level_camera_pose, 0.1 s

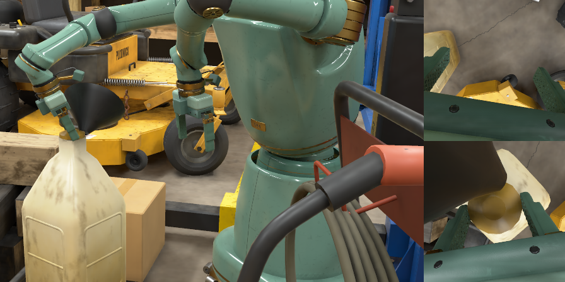R -355 438 1484, 37 91 17, 41 0 -91, 66. L -24 414 1373, 11 99 7, 57 0 -82, 110. Camera 1054, 1 29 96, 100 -4 0
R411610621537591517541500409066 L494604593511599507557500418110

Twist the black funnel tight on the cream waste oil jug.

R411609621537591517541500409056 L494609593511599508557500418110
